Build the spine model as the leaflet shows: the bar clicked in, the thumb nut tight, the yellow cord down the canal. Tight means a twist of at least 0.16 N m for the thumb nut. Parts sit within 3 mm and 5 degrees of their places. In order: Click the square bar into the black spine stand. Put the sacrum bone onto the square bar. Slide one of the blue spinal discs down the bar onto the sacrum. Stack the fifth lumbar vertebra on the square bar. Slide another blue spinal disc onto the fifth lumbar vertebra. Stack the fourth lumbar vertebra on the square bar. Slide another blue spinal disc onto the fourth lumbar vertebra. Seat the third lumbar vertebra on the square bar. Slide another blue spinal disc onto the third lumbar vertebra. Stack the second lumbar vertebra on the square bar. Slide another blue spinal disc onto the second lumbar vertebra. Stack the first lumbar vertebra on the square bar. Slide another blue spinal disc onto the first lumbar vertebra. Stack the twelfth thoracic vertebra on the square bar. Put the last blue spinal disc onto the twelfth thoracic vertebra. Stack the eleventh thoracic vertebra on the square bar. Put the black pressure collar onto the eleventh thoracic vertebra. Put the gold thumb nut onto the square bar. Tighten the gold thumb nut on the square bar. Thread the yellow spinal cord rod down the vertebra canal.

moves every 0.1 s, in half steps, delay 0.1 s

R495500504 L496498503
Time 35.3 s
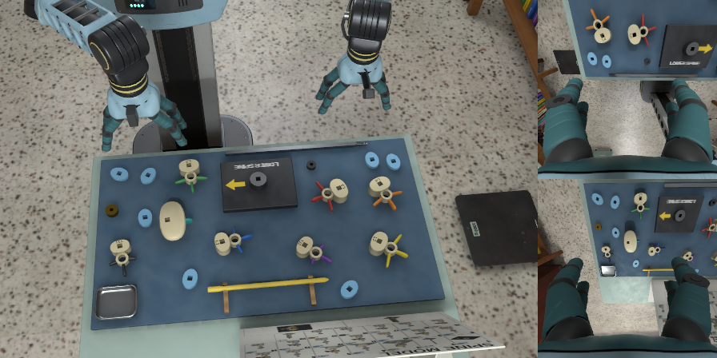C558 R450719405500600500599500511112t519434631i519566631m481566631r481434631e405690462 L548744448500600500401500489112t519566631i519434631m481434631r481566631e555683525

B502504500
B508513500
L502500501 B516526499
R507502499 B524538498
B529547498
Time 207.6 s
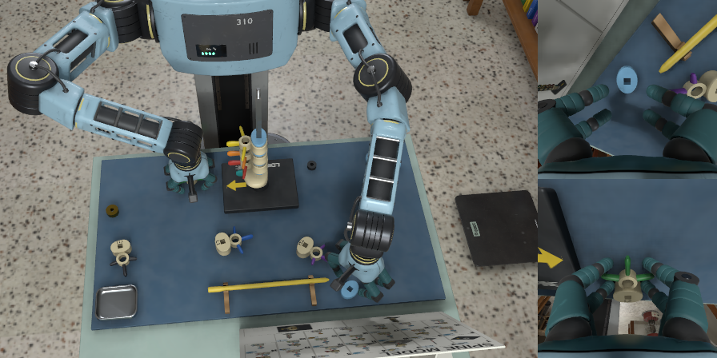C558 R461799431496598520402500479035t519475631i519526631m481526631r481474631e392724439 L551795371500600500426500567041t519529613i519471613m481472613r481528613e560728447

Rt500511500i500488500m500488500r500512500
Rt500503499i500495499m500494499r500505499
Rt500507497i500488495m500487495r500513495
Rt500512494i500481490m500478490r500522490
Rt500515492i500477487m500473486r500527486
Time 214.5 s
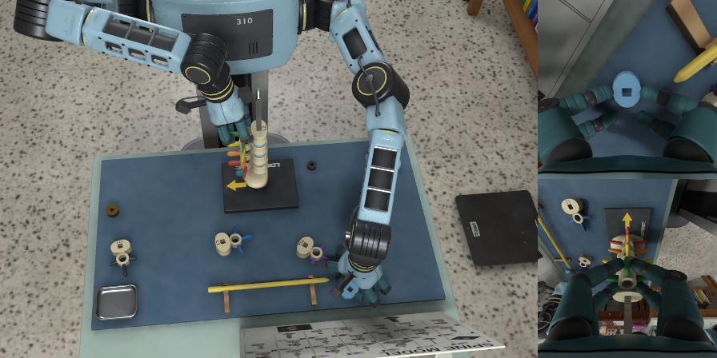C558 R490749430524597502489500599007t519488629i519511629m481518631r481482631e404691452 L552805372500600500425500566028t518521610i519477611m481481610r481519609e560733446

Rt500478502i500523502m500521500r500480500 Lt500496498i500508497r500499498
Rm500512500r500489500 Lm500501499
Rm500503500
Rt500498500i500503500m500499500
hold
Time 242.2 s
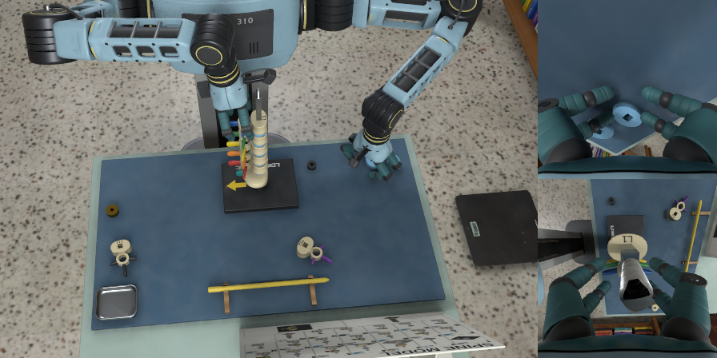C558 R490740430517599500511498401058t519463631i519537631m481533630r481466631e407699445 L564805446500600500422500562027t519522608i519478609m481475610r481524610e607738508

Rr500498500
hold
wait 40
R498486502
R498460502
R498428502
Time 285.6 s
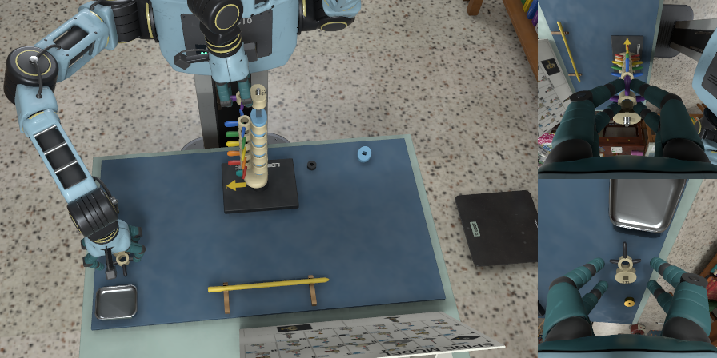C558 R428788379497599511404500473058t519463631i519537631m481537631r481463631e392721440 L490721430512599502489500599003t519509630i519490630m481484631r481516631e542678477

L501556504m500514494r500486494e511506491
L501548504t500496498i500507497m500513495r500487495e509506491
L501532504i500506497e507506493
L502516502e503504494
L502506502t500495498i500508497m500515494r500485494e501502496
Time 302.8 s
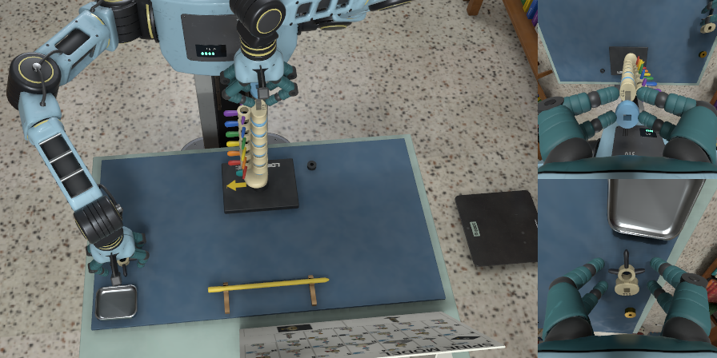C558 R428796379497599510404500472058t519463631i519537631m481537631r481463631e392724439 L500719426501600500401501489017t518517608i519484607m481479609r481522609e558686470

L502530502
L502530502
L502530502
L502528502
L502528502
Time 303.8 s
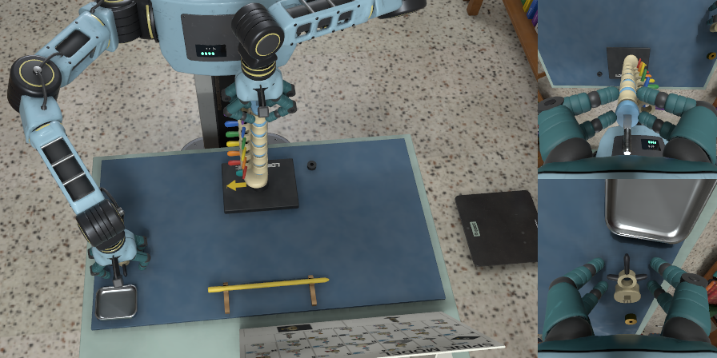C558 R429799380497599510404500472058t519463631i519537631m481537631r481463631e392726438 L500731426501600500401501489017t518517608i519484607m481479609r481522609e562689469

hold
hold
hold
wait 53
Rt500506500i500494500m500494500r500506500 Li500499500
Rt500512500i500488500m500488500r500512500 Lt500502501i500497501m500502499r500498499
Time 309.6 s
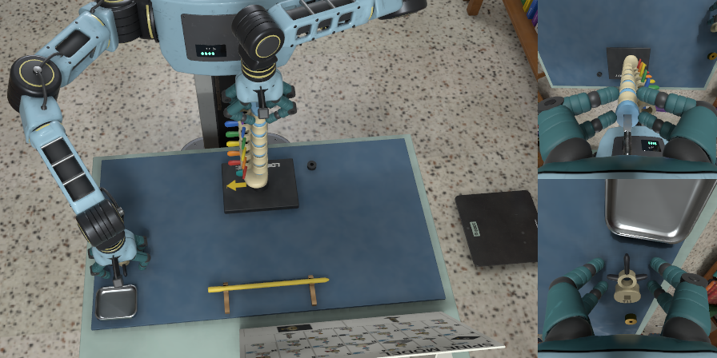C558 R429799380497599510404500472058t519463631i519537631m481537631r481463631e392726438 L500731426501600500401501489017t518517608i519484607m481479609r481522609e562689469

Rt500512500i500488500m500488500r500512500 Lt500507503i500493503m500497501r500502501
Rt500512500i500488500m500488500r500512500 Lt500510504i500490504m500494502r500505502
Rt500511500i500488500m500487500r500512500 Lm500494502r500506502
Rt500511500i500488500m500487500r500512500 Li500494502m500495502r500506502
Rt500503500i500496500m500497499r500503500 Lr500503501
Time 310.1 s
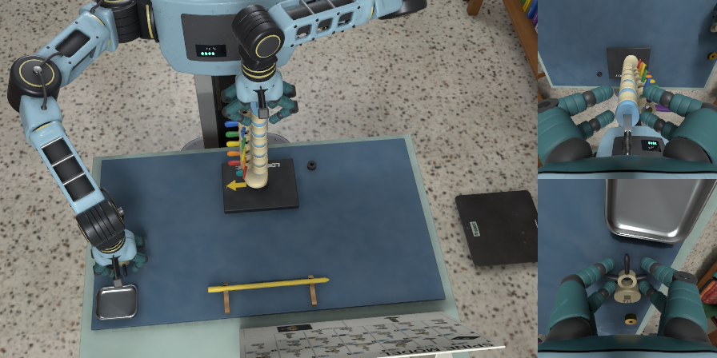C558 R429799380497599510404500472028t519479631i519523631m481522631r481478631e392726438 L501731426501600500401501489034t518526611i519475611m481475611r481525611e562689469

Rt500505498i500491497m500491497r500509497
Rt500509496i500484493m500483492r500517493
Rt500516493i500476488m500474487r500526487
Rm500474487
Ri500484492r500525488
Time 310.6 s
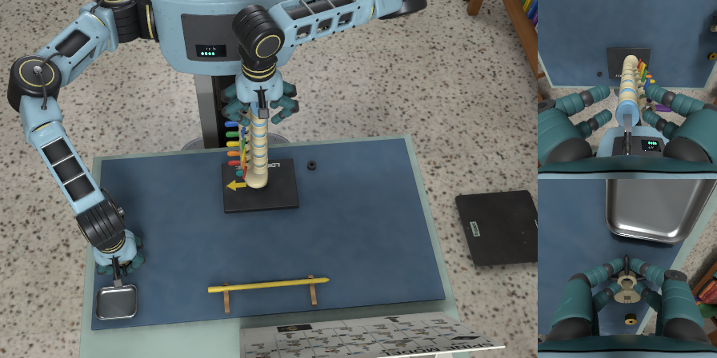C558 R429799380497599510404500472003t519490628i519509628m481515630r481484630e392726438 L501731426501600500401501489038t518527612i519473611m481472612r481527612e562689469

Rr500525487
Rt500509496m500476488
L501494504
L501474504
L501446504
L502416502
R500494502 L505398507e464472513
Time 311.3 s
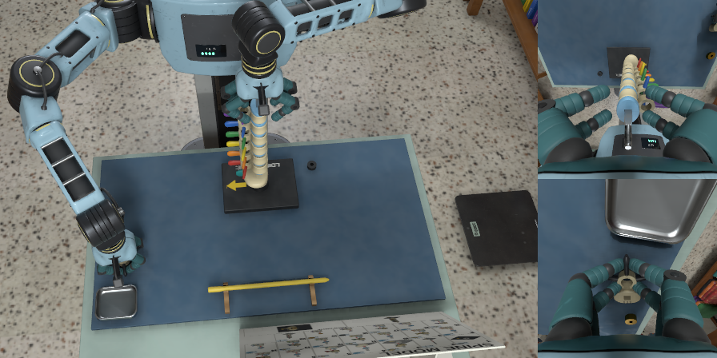C558 R429799380497599510404500472002t519490628i519508628m481515630r481484630e392726438 L501728426501600500401501489038t518527612i519473611m481472612r481527612e562689469

R502474502 L524390531500506500500
R507448505500502500500 L549402559500514498500
R524412517500510500500 L579458571500528500500
R542386530500522500500 L600528566500542500500
R557370542500542500500e506440515 L601594544502554500500
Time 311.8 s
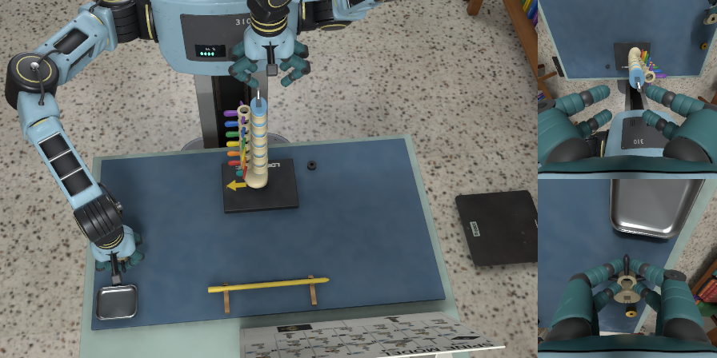C558 R429793380497600510404500473002t519490628i519508628m481515630r481484630e392723439 L506709432501600500400501495038t518527612i519473611m481472612r481527612e562684475

R564362547502560500500e512434518 L590636524502562500500
R568360553502572500500e513432522 L569656513502568500500
R567358559502578498500e517432522 L555664513500572500500
R568358564502580498500 L544664518500578500500e571582511
R568356568502580500500 L540662521500580500500e561580512
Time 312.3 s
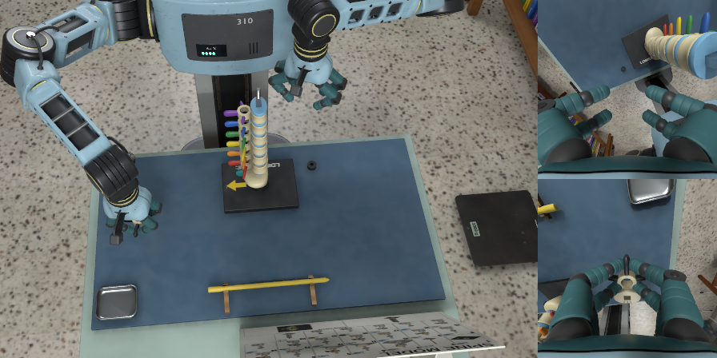C558 R442766389501600509401500512002t519490628i519508628m481514630r481484630e393710444 L524734437500600500407501537038t518527612i519473611m481472612r481527612e585699478

R569356570502580500500 L535656525500582500500e553578513
R571358572502580500500 L531650524500584500500e545576512
R573358574502582498500 L527642524502584500500e537568513
R575358576502582498500 L523638523502584500500
R576358579502582498500 L521632525500582500500
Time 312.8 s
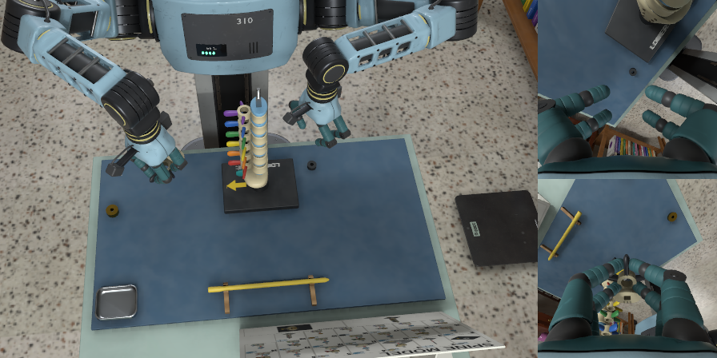C558 R456737402507600507423501563002t519490628i519508628m481514630r481484630e398695450 L531767441500600500443501582038t518527612i519473611m481472612r481527612e596715481

R580360581502580498500 L519628525500578502500
R586370584502578498500 L515612522500560502500
R593388587502574500500 L512592520500538500500
R602426586502562500500e583454545 L506558513498518500500
R602464580500548500500e573466540 L503528508
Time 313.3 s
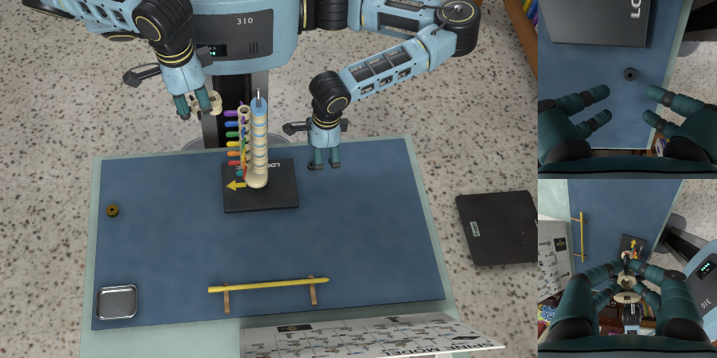C558 R473709418510599503468501595002t519490628i519508628m481514630r481484630e411683459 L535792445500600501488499599038t518527612i519473611m481472612r481527612e600726483

R586504564500530498500e551480527
R562528547
R533530525 L498498502500500500500
R513518512
hold
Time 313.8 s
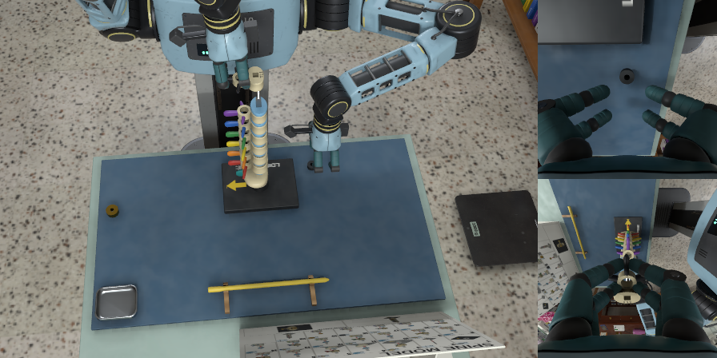C558 R490708430510600500489501599002t519490628i519508628m481514630r481484630e421678465 L536796446500600500491500600038t518527612i519473611m481472612r481527612e601728484

hold
hold
hold
R498500502
hold
R496502501 L496500499
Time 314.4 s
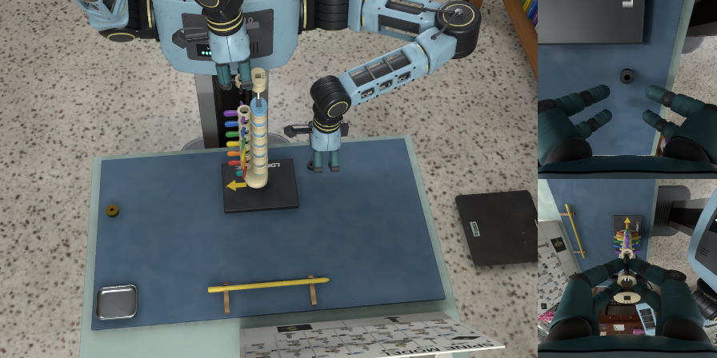C558 R490709430511599501489501599002t519490628i519508628m481514630r481484630e421678465 L536795446500600500491500600038t518527612i519473611m481472612r481527612e601728484

hold
hold
L496498501
hold
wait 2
R498506502500500498500 L498516502t500497498i500502498m500503498r500497498
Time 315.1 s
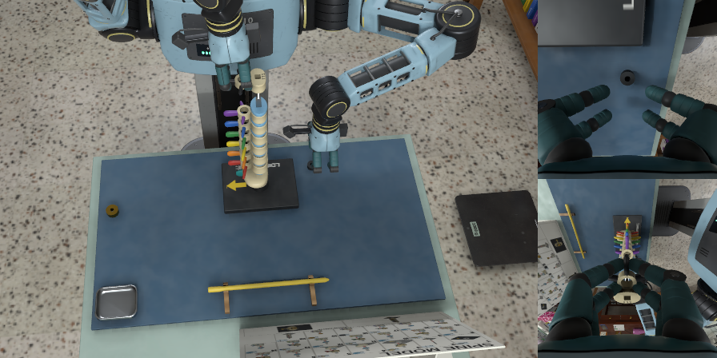C558 R490709430511599501489501599002t519490628i519508628m481514630r481484630e420678465 L535796446500600500491500600038t518527612i519473611m481472612r481527612e601728483

R500512502499502496500 L498534502500498500500
R500520502 L498546502i500502498m500503498e494508487
R498524502 L498546502500498500500t500498499i500504498m500504498r500496498
R498528502500500498500 L498540502500498500500t500501500i500501500m500500499r500500499
R496530501 L497532504t500500499
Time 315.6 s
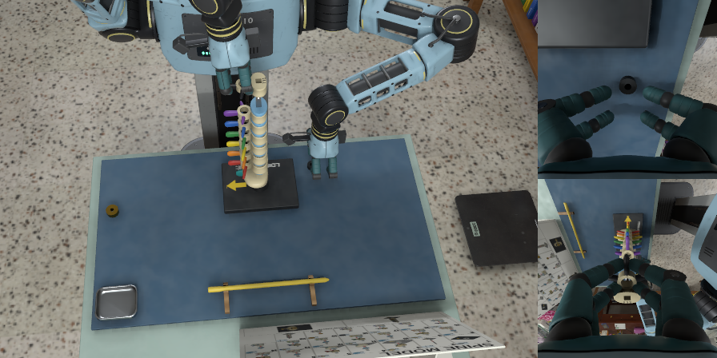C558 R491713430512599500490501600002t519490628i519508628m481514630r481484630e419679465 L535803446500600500490500599032t518524610i519476609m481476610r481524609e600729482

R498530502 L498520502m500499500r500501500
R496530501
R497530504 Li500499500
R498530502
R498530502 Lt500500501
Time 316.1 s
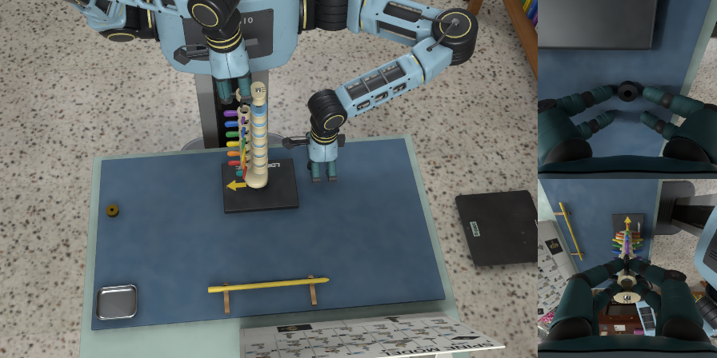C558 R490719430513599500490501600002t519490628i519508628m481514630r481484630e416679463 L535806446500600500489500599032t518524609i519476609m481475609r481525609e600730481

R498528502
R498520502 Li500498501r500500501
hold
hold
Lt500501501m500500501
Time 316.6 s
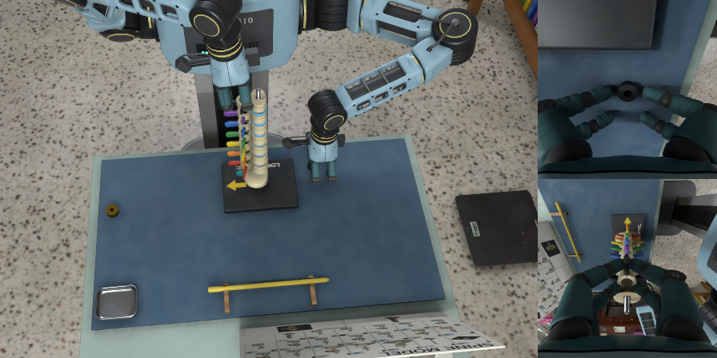C558 R490724430513599500490501600002t519490628i519508628m481514630r481484630e415680463 L535806446500600500489500599032t518524609i519476609m481475609r481524609e600730481

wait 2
Rt500505498i500493497m500487495r500513495 Lt500488500i500512500m500512500r500488500
Rt500501500i500501500m500499500r500499500
Rt500498500i500502500m500502500r500498500 Lt500488500i500512500m500512500r500488500
Rt500496500i500504500m500504500r500496500 Lt500499499i500502499m500502499r500498499
Rt500487501i500513501m500511500r500490500 Lt500499498i500503497m500501498r500499498
Rt500481502i500520502m500518500r500483500
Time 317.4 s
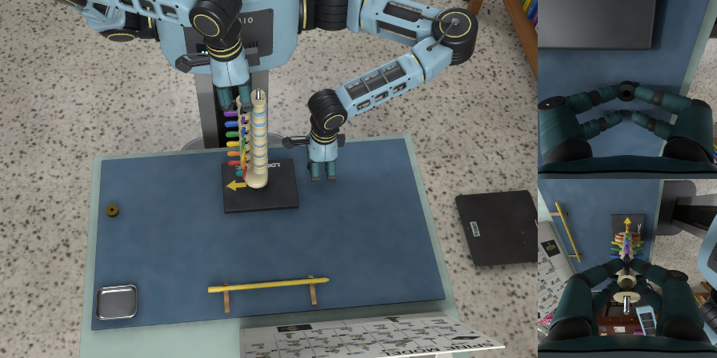C558 R490724430513599500490501600007t519488628i519511628m481517630r481482630e415680462 L535805446500600500489500599016t518515610i519483610m481487609r481513609e600730481

Rt500484502i500518502m500514500r500487500 Lt500497498i500505498m500502498r500497498
Rm500508500r500493500 Lt500497499r500498499
Rt500496501i500506501
hold
hold
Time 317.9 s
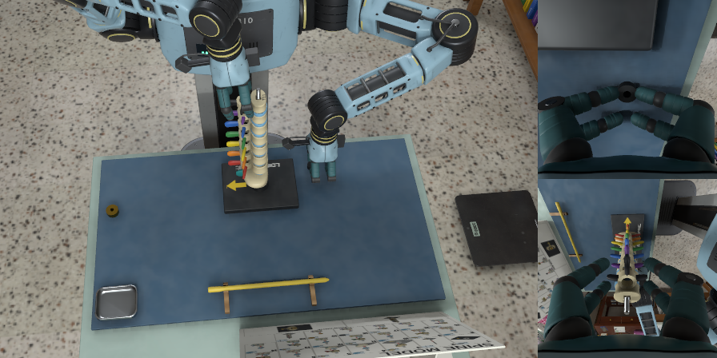C558 R490724430513599500490501600046t519469631i519531630m481532631r481468631e415680463 L535806446500600500489500599016t518516609i519483608m481487607r481512607e600730481

hold
R494488501
R486466500
R462448497500498500500
R432440493500492500500e462496515
R409466488500478502500
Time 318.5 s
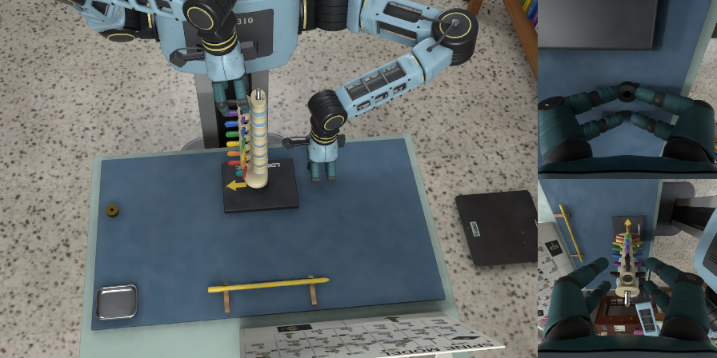C558 R489720430513599500490501599047t519468631i519532631m481532631r481468631e414680463 L535806446500600500489500599016t518516609i519483609m481487607r481512607e600730481

R403516483499456504500
R408562482499438506500 L498500502
R416588481499426506500 L500494502
R420594481499420506500 L500486502
R420596481497420506500e433552475 L499476504
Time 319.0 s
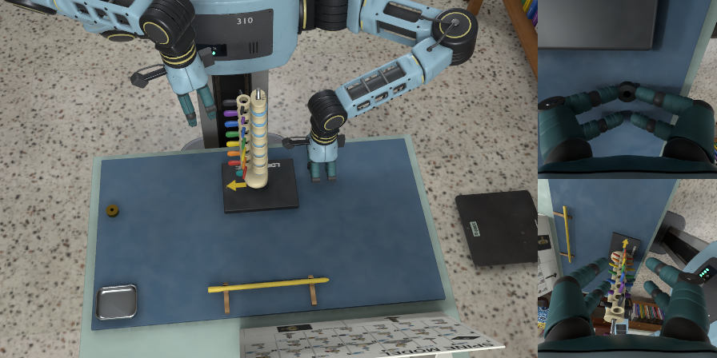C558 R471723426511599503461501592047t519468631i519532631m481532631r481468631e400684462 L535806446500600500489500599016t518516609i519483609m481487607r481512607e600730481

R421594483497420504500e436554481 L497462504
R421594483497420504500e439554486 L498448502
R421594484496420503500 L494424499500498500500
R422594482496420503500 L492396497500494500500
R421594484496420503500 L486370496500490500500
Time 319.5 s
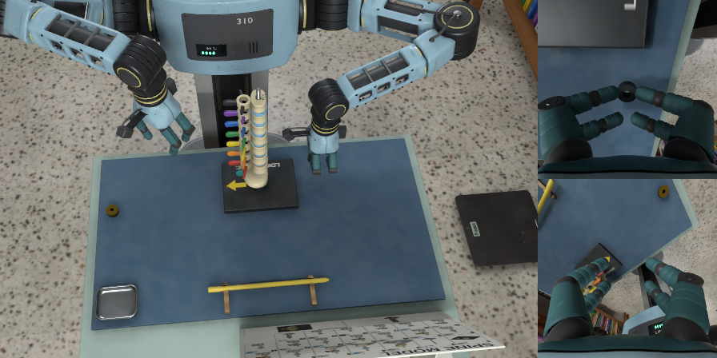C558 R453745422505600506414501552047t519468631i519532631m481532631r481468631e386696458 L534796446500600500489500599016t518516609i519483609m481488607r481512607e600728483

R421594484496420503500 L480354495500482498500e484442496
R421594484494418503500 L476344495502478498500e477434489
R422594482494418501500 L473340494502474498500e470430484
R424594482494420501500 L473338494502472500500e466430485
R423594484494420499500 L471340494502472500500e462430485
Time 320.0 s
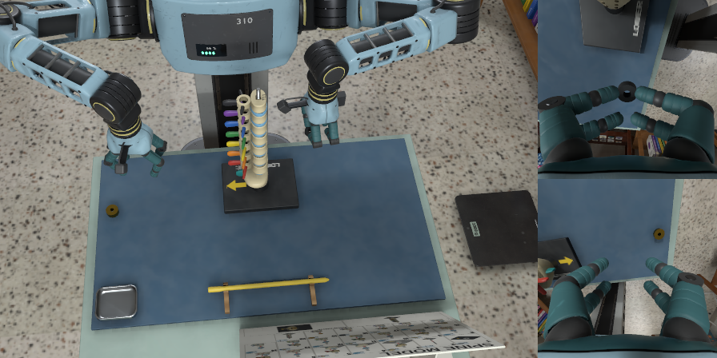C558 R437764418501600504400501497047t519468631i519532631m481532631r481468631e374709458 L531766444500600500475500597016t518516609i519483609m481488607r481512607e598717483

R421596484494422499500 L471340494500472500500e455428486
R420598483494424499500 L469340492500474500500e448426483
R423594484496438499500 L465340491500474500500e440426482
R433580487496458499500 L461340489502474500500e432424483
R451558491 L453348486500472500500
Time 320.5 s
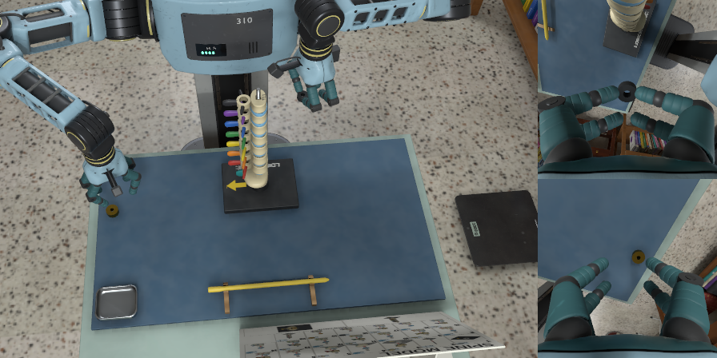C558 R423782414500600501413501451047t519468631i519532631m481532631r481468631e365721464 L525736443500600500459500591016t518516609i519483609m481488607r481512607e589702480

R472532496498492502500 L442362480500472500500e405422485
L427398472500476500500e399428487
L414444464500482500500e398444478
R500498500 L416490463498488500500
L432524469498492500500
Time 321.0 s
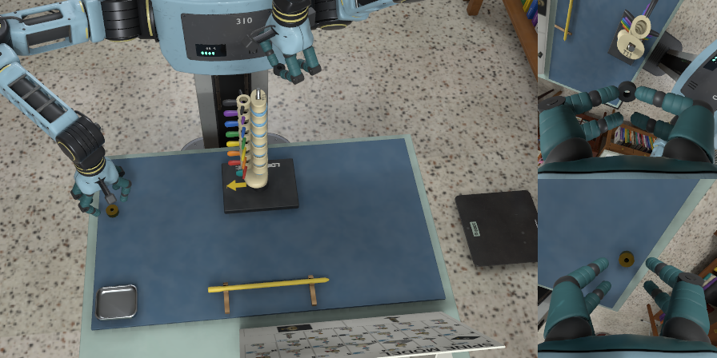C558 R416790413500600500418500443047t519468631i519532631m481532631r481468631e362725466 L513711438500600501444499583016t518516609i519483609m481488607r481512607e571688477

L456534480
L479524489
L494512497
hold
hold
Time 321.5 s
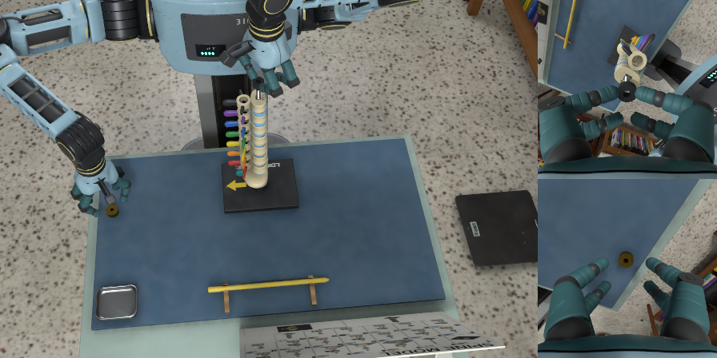C558 R416790413500600500418500443047t519468631i519532631m481532631r481468631e362725466 L503715433500600500441500581016t518516609i519483609m481488607r481512607e563687473

hold
hold
hold
R504498503
R506496503 L505500505
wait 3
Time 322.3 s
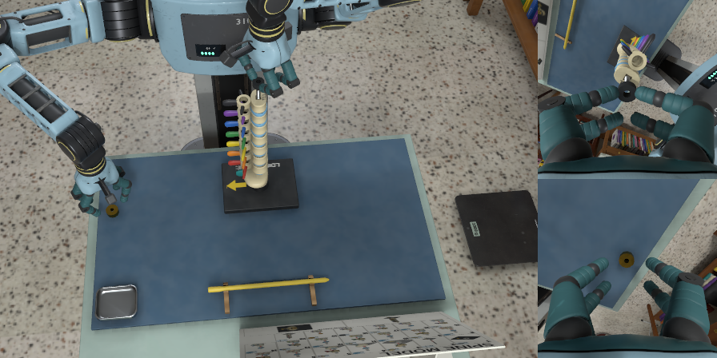C558 R417789413500600500418500443047t519468631i519532631m481532631r481468631e363725466 L503716433500600500441500581016t518516609i519483609m481488607r481512607e564687473

hold
R504514501t500505500i500496500m500496500r500504500 L502502502496500499500
R506530497500498498500t500512500i500488500m500488500r500512500 L500506502494500501500t500498500i500505497
R506544497t500512500 L500508502492500501500
R506548499t500501500i500499500m500499500r500502500 L500508502492500503500
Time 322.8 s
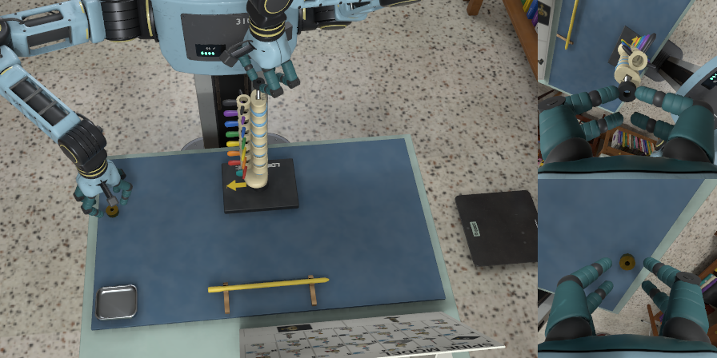C558 R417792412500600500418500443035t519475631i519526631m481526631r481474631e363725465 L503716433500600498441501581016t518516609i519484609m481488607r481512607e564687473

R504544501t500504499i500493499m500494499r500506499 L500510502
R502536502t500502500i500497500m500497500r500503500 L502514502
R502522502t500505499i500495499m500495499 L502516502
Rt500505499i500494499m500494499r500506499 L502518502
Rt500500501i500500501m500499501r500501501 L502520502
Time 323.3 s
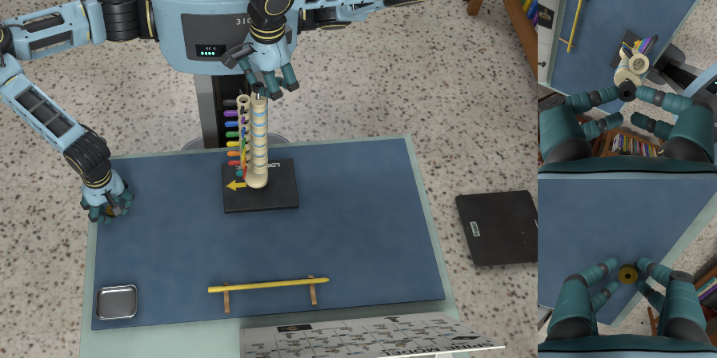C558 R418800412501600501418501442022t519481631i519519630m481520630r481480630e364727463 L503719433499600495441503581016t518516610i519484609m481488607r481512607e566687474

Rt500502500i500497500m500497500r500503500 L502522502
Rt500498501i500502501m500501501r500499501 L502524502t500497498
L502522502
L502516502
hold
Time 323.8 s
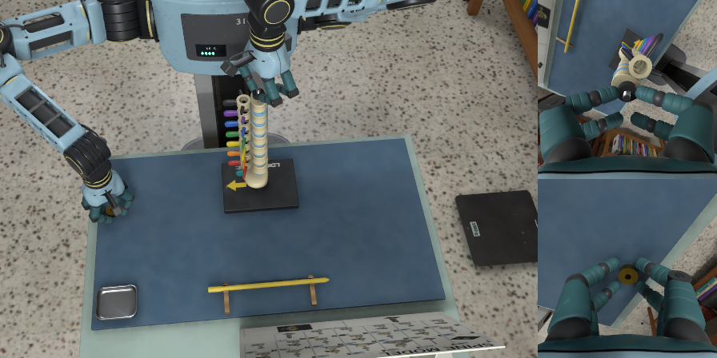C558 R418800412501600500418501442020t519482631i519518631m481518631r481482631e364728463 L503724433499600495441503581016t518516610i519484609m481488607r481512607e568689473

Ri500502500
hold
Rm500501500
Rt500499500
Rt500505500i500496500m500496500r500505500 Lt500498499i500502499
Lt500499500i500500499
Rr500505500 Lt500502500i500498500m500498500r500502500
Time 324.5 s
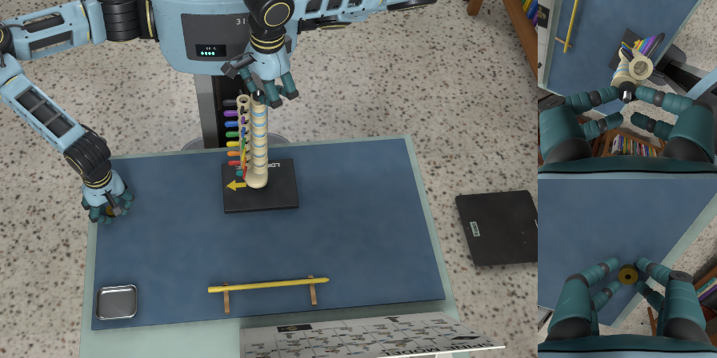C558 R418800412501600500418501442022t519482631i519519631m481518631r481482631e364728464 L503724433499600495441503581016t519516610i519484609m481488607r481512607e568689473

Rt500506500i500496500m500496500r500505500 Lt500505500i500496500m500495500r500505500
Rt500505500i500496500m500496500r500505500 Lt500510500i500491501m500489501r500512501
Rt500506500i500496500m500496500r500505500 Lt500510500m500490502r500511502
Rt500506499i500496500m500496500r500505500 Lt500506500i500495500m500492502r500509502
Rt500506499i500496500m500495500r500505500 Lt500501500i500498500m500495502
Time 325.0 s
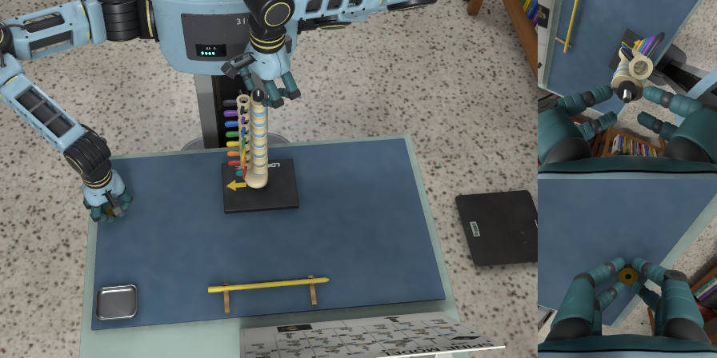C558 R418800412501600500418501442007t519490632i519512631m481512631r481490631e364728464 L503724433499600495441503581034t518526610i519475610m481478608r481522608e568689473

Rt500505500i500496500r500505500
Ri500496500m500495500
Ri500495500m500495500
Rt500502499i500498499m500497499r500504498
Rt500505497i500493497m500493496r500509496 L502486502e495492505
Rt500508495i500489494m500489493r500514493 L502464502e487486508
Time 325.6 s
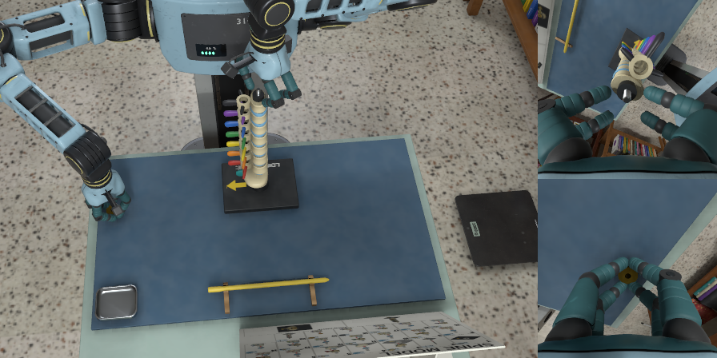C558 R418800412501600500418501442000t519494632i519509632m481508632r481492632e364727463 L503724433499600495441503581035t518526610i519475610m481475609r481525609e568689473

Rt500509496i500488494m500488494r500514493 L515452506498498500500
Ri500488494m500488494r500514493 L537456509500492500500
L567484513500476500500
Rm500491496r500510495 L589522516502454500500
R504484503 L603552516502436500500
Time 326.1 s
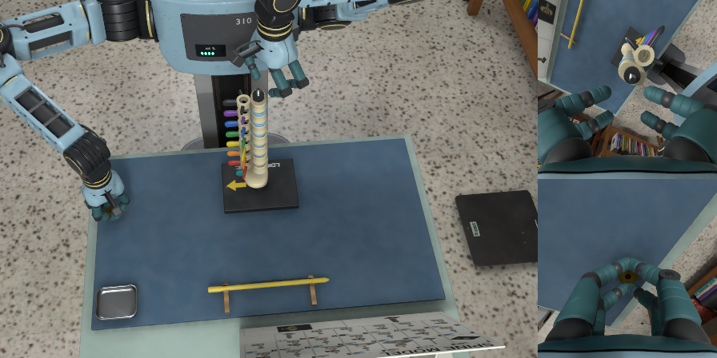C558 R417800412501600500418501442000t519499629i519505629m481504629r481498630e364728463 L506718434499600495439503579035t518526610i519475610m481475609r481525609e569688476

R506462503 L605564518502426500500e576530548
R517430506498494502500 L603568518502422498500
R539400511500486502500 L600568519504420499500
R564378517500472500500 L600570519504420501500
R586364522500454500500 L605570518504420501500
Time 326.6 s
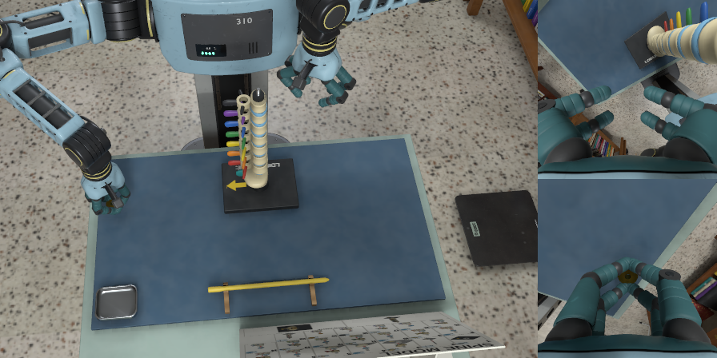C558 R420791412500600499420500440000t520499630i519505629m481503629r481497630e364725464 L528729437501600496408502539035t518525610i519475610m481475609r481525609e585694485

R600360525500440500500 L605570516502420500500e560556552
R605356526500430500500 L603568518502420500500
R607358528502428500500t499505497 L601568517502420500500
R607358528502426500500 L601568517502420500500
R607358528502426500500e587428465 L603570518502420500500
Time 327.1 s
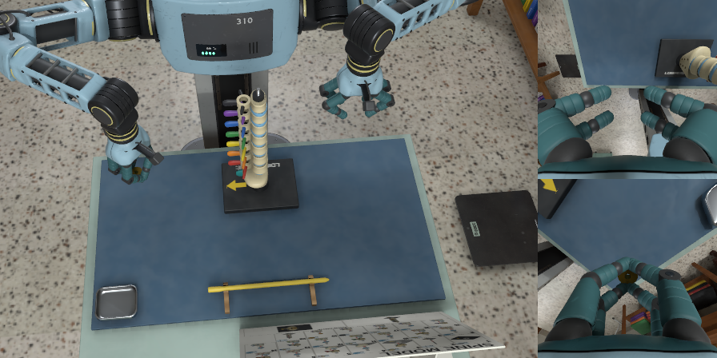C558 R439763416500600499449499414000t520499630i519505629m481503629r481497630e373713457 L549744440501600499401500483035t518525610i519475610m481475609r481525609e598707496

R605358528502426500500e595428470 L605570518502422500500
R605356528500428500500e600432475 L597566517500436500500
R605356530500428498500e608438480 L583558515500456500500e521582539
R605358528500426498500e617442485 L561542512500476498500e513562526
R605358528500426498500e626432507
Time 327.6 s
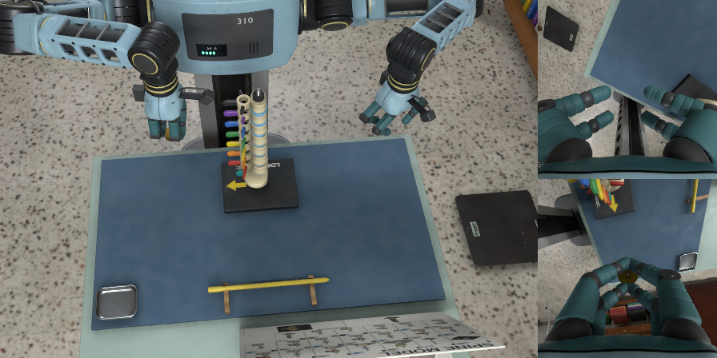C558 R458737421500600499492499400000t520499629i519505629m481503629r481497630e392699451 L568757442499600500420499440035t518525610i519475610m481475609r481525609e606725506

R607366528500428500500e636424526 L516508504
R613378531500430500500e643436533
R617406534500438500500e645458529
R623444534500450498500i500490496e639484520
R611486529498464498500e613500513
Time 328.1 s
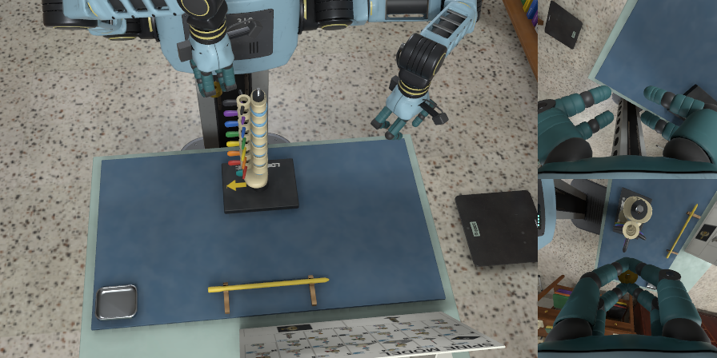C558 R482708427500600500545500411000t520499629i519505629m481503629r481497630e419686454 L574761443500600500424500435035t518525610i519475610m481475609r481525609e607730508

R586522522e574508504
R554532515
R525526509
R509512505
hold
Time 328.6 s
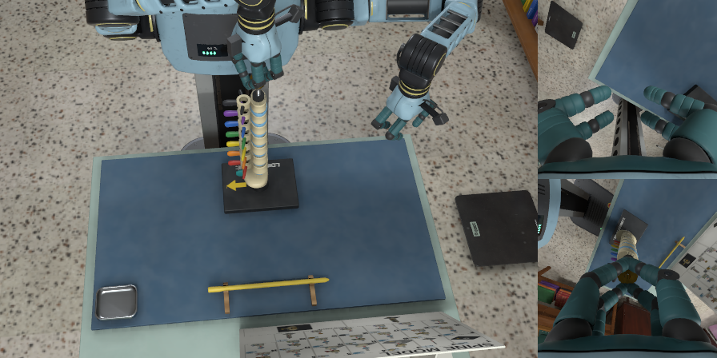C558 R499709431500600500559500419000t520499629i519505630m481503629r481497630e434687455 L574761443500600500424500435035t518525610i519475610m481475609r481525609e607729508

hold
hold
hold
hold
R494498501 L496498501
R492500503 L494496501
